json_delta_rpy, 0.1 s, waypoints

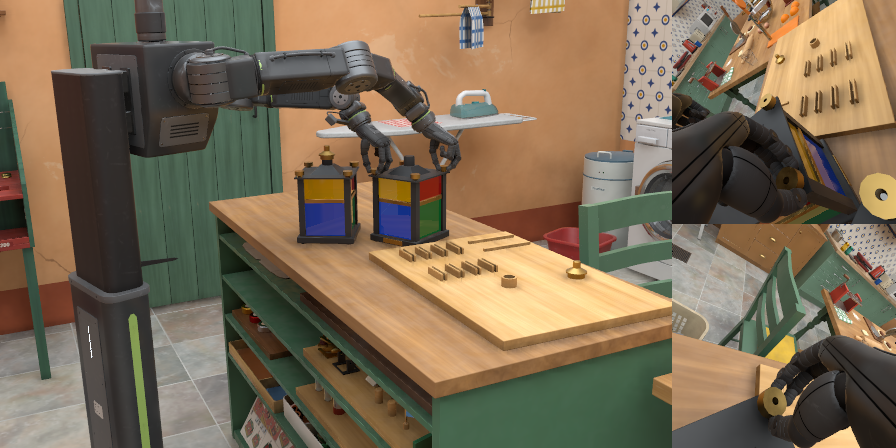R 700 -274 192, 0 1 -100, 68 -73 -1, 14, tips 7 25 104, 20 53 104, 5 50 104, -8 34 50, -18 34 45. L 558 -166 192, 0 2 -100, -28 96 2, 17, tips 13 -24 104, 20 -52 105, 5 -54 105, -8 -34 49, -18 -34 44. Base. Camera -746 -1565 572, 62 74 -26, 76 -65 -3

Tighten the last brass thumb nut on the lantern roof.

{"right": {"position": {"x": 1.4, "y": 3.0, "z": 1.0}, "rotation": {"roll": -0.5, "pitch": -0.1, "yaw": -4.9}, "grip": 0.00, "thumb": {"thumb_x": 11.8, "thumb_y": 11.0, "thumb_z": -3.0}, "index": {"index_x": -0.7, "index_y": -4.3, "index_z": -1.3}, "middle": {"middle_x": 0.8, "middle_y": -0.2, "middle_z": 0.1}, "ring": {"ring_x": 0.0, "ring_y": 1.0, "ring_z": -2.8}, "little": {"little_x": 0.0, "little_y": 1.0, "little_z": -2.0}}, "left": {"position": {"x": 1.2, "y": 0.0, "z": 0.5}, "rotation": {"roll": -1.0, "pitch": -0.1, "yaw": -4.7}, "grip": 0.02, "thumb": {"thumb_x": -2.0, "thumb_y": -11.0, "thumb_z": -3.0}, "index": {"index_x": -1.0, "index_y": 3.8, "index_z": -1.4}, "middle": {"middle_x": -0.2, "middle_y": 4.9, "middle_z": -1.8}, "ring": {"ring_x": 0.0, "ring_y": -1.0, "ring_z": -2.0}, "little": {"little_x": 0.3, "little_y": -0.2, "little_z": -0.4}}, "base": {"forward": 0.1, "left": 0.0, "turn_left": 0.1}}
